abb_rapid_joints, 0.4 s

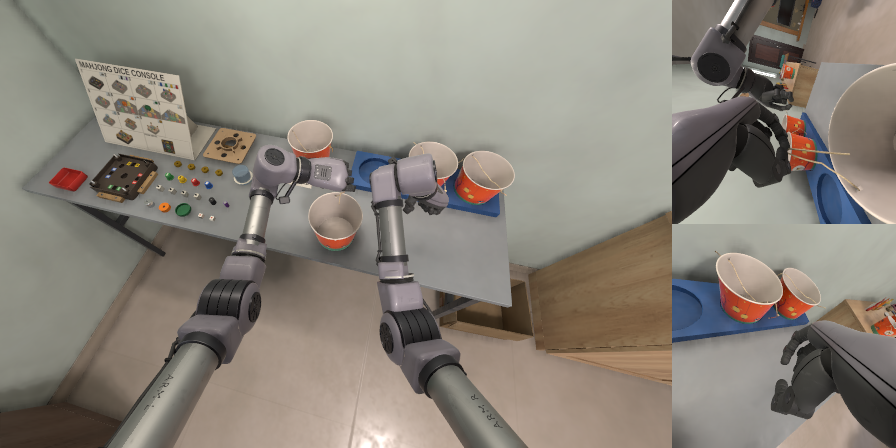R joints 37 -14 74 -39 -99 61, 601 -227 979, -7 13 -99, 43 -89 -15, 11, tips 16 28 109, 22 65 110, 5 44 75, -11 40 66, -27 38 59. L joints 47 -5 45 -119 79 53, 659 -30 1021, 50 -47 -73, 41 87 -27, 0, tips 14 -42 109, 21 -49 110, 5 -45 62, -12 -43 56, -28 -40 51. Torso joints 501. Base. Head 0 62. Camera 224 0 1596, 47 0 -88, 0 -100 0
T_ROB_R: MoveAbsJ [36.9,-14.4,74.2,-39.0,-99.4,61.2], vmax, fine, tool0;
T_ROB_R: g_MoveTo 11.4;
T_ROB_R: Set_thumb [15.7,27.9,108.7];
T_ROB_R: Set_index [22.5,64.8,109.8];
T_ROB_R: Set_middle [5.0,43.9,74.6];
T_ROB_R: Set_ring [-11.3,39.9,66.1];
T_ROB_R: Set_little [-27.1,37.8,59.0];
T_ROB_L: MoveAbsJ [46.6,-4.6,44.7,-118.6,78.9,52.9], vmax, fine, tool0;
T_ROB_L: g_MoveTo 0.0;
T_ROB_L: Set_thumb [14.2,-42.0,108.6];
T_ROB_L: Set_index [21.0,-48.9,109.6];
T_ROB_L: Set_middle [5.0,-45.1,62.5];
T_ROB_L: Set_ring [-11.8,-42.8,55.9];
T_ROB_L: Set_little [-27.7,-40.0,51.1];
Set_torso [501.4];
Set_base [0.0,0.0,0.0];
Set_head [0.1,62.1];

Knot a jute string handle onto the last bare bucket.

T_ROB_R: MoveAbsJ [35.7,-11.8,77.7,-18.4,-98.9,32.1], vmax, fine, tool0;
T_ROB_R: g_MoveTo 6.3;
T_ROB_R: Set_thumb [15.2,29.6,108.3];
T_ROB_R: Set_index [22.3,60.0,108.7];
T_ROB_R: Set_middle [5.0,43.4,74.5];
T_ROB_R: Set_ring [-11.3,40.5,66.1];
T_ROB_R: Set_little [-27.1,37.8,59.8];
T_ROB_L: MoveAbsJ [45.0,-3.8,48.3,-117.1,80.1,70.5], vmax, fine, tool0;
T_ROB_L: Set_thumb [16.0,-48.7,104.6];
T_ROB_L: Set_index [20.1,-42.1,105.2];
T_ROB_L: Set_middle [5.0,-44.9,62.7];
T_ROB_L: Set_ring [-11.7,-42.8,56.0];
T_ROB_L: Set_little [-27.3,-39.3,51.6];
Set_base [0.0,0.2,0.0];
